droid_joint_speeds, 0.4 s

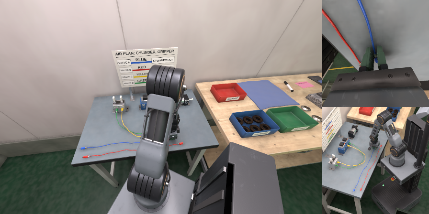R joints 83 29 135 -15 16 79, 87 -317 14, -7 -3 -100, 54 -84 -1, 13. Torso joints 512. Base. Head -65 46. Camera -26 93 722, 29 -63 -72, -91 -42 0

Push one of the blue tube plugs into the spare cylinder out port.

[0.00, -0.08, 0.02, 0.06, 0.06, -0.14, 1.00, 0.000, 0.000, 0.000, 0.000, 0.00, 0.00]
